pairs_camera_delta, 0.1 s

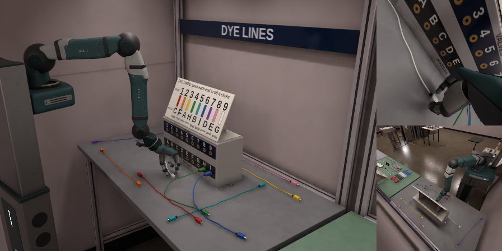R -73 207 1549, 16 99 5, 89 -17 43, 13, tips 15 27 124, 15 67 126, 7 43 74. Base. Camera 737, -1 -94 -34

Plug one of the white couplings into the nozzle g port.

position x=+0 y=+7 z=+3 rotation rx=+0.4 ry=+0.3 rz=+0.4 grip=-6 thumb thumb_x=+0 thumb_y=+4 thumb_z=+0 index index_x=+0 index_y=-5 index_z=+0 middle middle_x=+0 middle_y=+0 middle_z=+0 | base forward=+0 left=+0 turn_left=+0.0
